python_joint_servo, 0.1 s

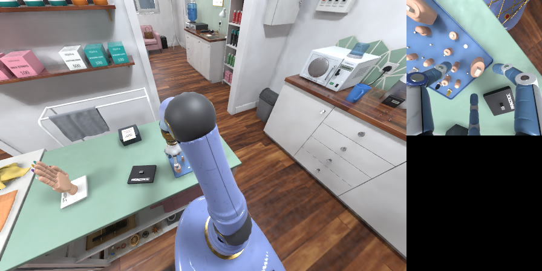R joints -23 21 -16 117 8 44 -100, 451 64 106, 0 -1 -100, -22 98 -1, 83, tips 0 -55 147, 41 23 147, -41 23 147. Torso joints 526. Base. Camera 13 117 731, 62 -30 -72, -43 -90 0
arm.servo_j([-0.410, 0.366, -0.284, 2.039, 0.136, 0.760, -1.749])
arm.gripper.move(0.083)
arm.move_thumb(0.000, -0.055, 0.147)
arm.move_index(0.041, 0.023, 0.147)
arm.move_middle(-0.041, 0.023, 0.147)
torso.move(0.526)
base.move(0.000, 0.000, 0.000)

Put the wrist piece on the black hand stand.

arm.servo_j([-0.410, 0.402, -0.254, 2.056, 0.152, 0.701, -1.780])
arm.gripper.move(0.068)
arm.move_thumb(0.000, -0.047, 0.147)
arm.move_index(0.034, 0.020, 0.147)
arm.move_middle(-0.034, 0.020, 0.147)
